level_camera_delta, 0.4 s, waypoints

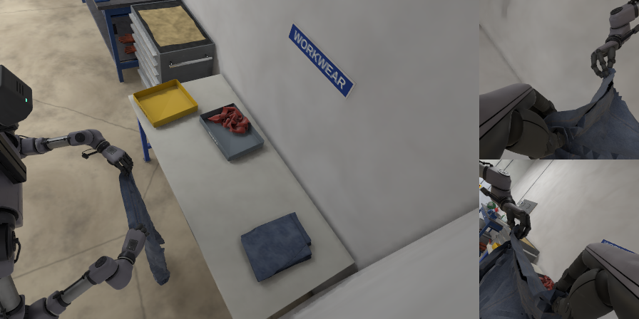R -235 1265 464, 11 79 60, 14 -61 78, 0, tips 11 43 123, 21 50 126, 5 57 124, -11 49 122, -29 50 109. L -350 1265 750, 51 79 -34, -66 61 43, 0, tips 12 -51 122, 22 -63 125, 5 -64 126, -12 -57 121, -30 -58 109. Base. Camera 2415, 13 81 57, 99 -16 0

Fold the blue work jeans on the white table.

R501501500500500500500t509532482i498478489m500495497r500500500l500500500 L499499502500500500500t508472483i498520492m500512495r500500500l500499500 B511442564
